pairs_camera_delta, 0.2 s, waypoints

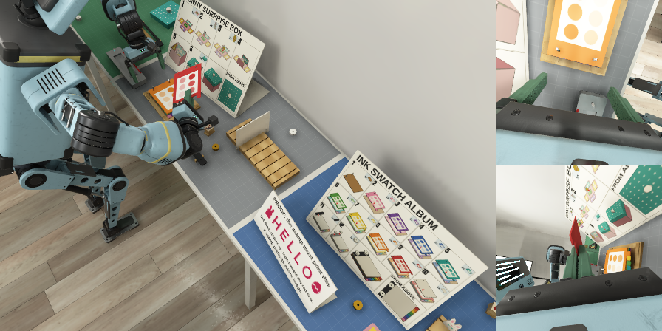R -196 -236 1313, -5 -84 54, 44 47 77, 1. L -383 -359 1533, 15 69 71, -79 52 -33, 110. Base. Camera 1168, 0 -54 -84

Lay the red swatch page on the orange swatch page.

R: position x=-11 y=-6 z=+13 rotation rx=-1.5 ry=-8.3 rz=-1.9 grip=-1 | L: position x=+0 y=+0 z=+0
